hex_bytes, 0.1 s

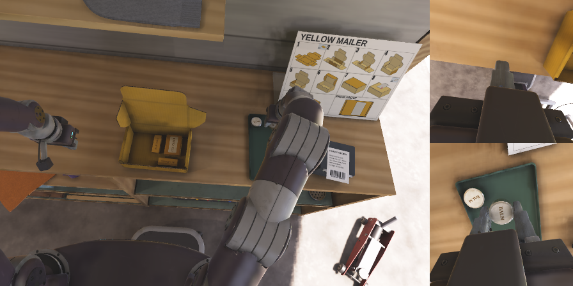R 275 779 394, 2 98 18, 100 0 -8, 39. L -367 723 270, 0 99 10, 100 0 -7, 0. Base. Camera 844, 8 93 37, 100 -8 0

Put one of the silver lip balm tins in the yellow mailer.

7497177A5800800800A2E7FF7FB801800800800FF3800800800
